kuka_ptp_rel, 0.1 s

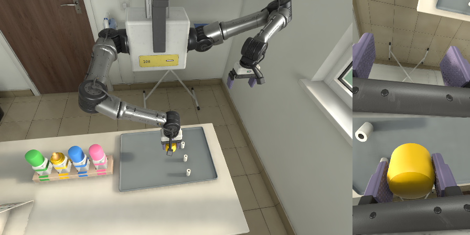R joints 88 12 -109 94 86 -71 83, 482 15 116, 0 0 -100, 0 -100 0, 55. L joints -16 116 26 130 115 -81 47, 355 347 370, 0 0 -100, 0 -100 0, 94. Torso joints 342. Base. Camera 1008 -81 940, -64 14 -76, 15 99 5

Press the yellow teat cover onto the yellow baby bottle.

R: PTP_REL {A1 1.74, A2 3.65, A3 -0.04, A4 2.81, A5 0.89, A6 -0.37, A7 -1.24}
R: GRIP(44.8)
L: PTP_REL {A1 -0.01, A2 0.00, A3 -0.16, A4 0.04, A5 -0.12, A6 0.12, A7 -0.01}
SET_torso({t1 1.0})
